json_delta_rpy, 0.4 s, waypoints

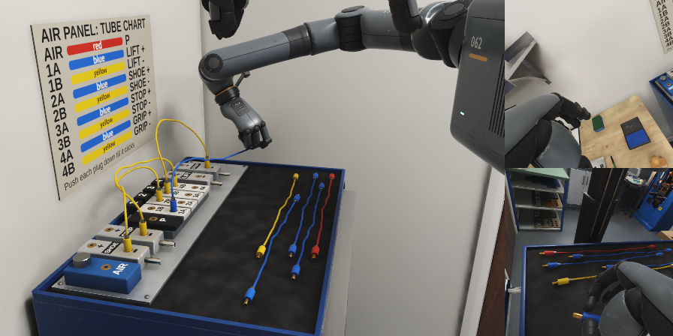R 464 -485 86, -15 -31 -94, -60 78 -16, 0, tips 17 34 108, 25 57 109, 6 45 63, -13 42 57. L 421 331 441, 0 0 -100, -100 0 0, 96, tips 17 13 122, 29 -106 123, 6 -107 125, -18 -107 121. Base. Camera 460 652 453, 1 -94 -35, -100 -1 0

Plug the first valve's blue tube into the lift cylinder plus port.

{"right": {"position": {"x": 0.2, "y": 7.9, "z": 10.7}, "rotation": {"roll": 0.6, "pitch": 1.4, "yaw": 1.5}, "thumb": {"thumb_x": 1.5, "thumb_y": 5.3, "thumb_z": -2.6}, "index": {"index_x": 0.0, "index_y": -5.1, "index_z": -2.7}, "middle": {"middle_x": 0.0, "middle_y": -0.5, "middle_z": 0.7}, "ring": {"ring_x": 0.1, "ring_y": 0.0, "ring_z": -0.1}}, "left": {"position": {"x": 0.3, "y": 0.0, "z": -0.1}}}
